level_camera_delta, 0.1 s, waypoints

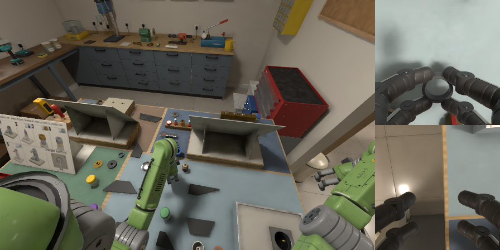R 585 592 210, 0 100 0, -98 0 19, 44, tips 18 -30 146, 18 30 147, -18 30 147, -18 -30 147. L -84 709 299, 0 100 0, -35 0 94, 9, tips 19 13 145, 18 -12 145, -18 -13 145, -18 12 145. Base. Head 11 47. Camera 763, 0 73 68, 100 0 0

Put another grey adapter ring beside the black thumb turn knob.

R500500500500500500501i500500500m500500500r500500500 L475454564499447500491t499494497i500507498m500510496r500492497 B501500500
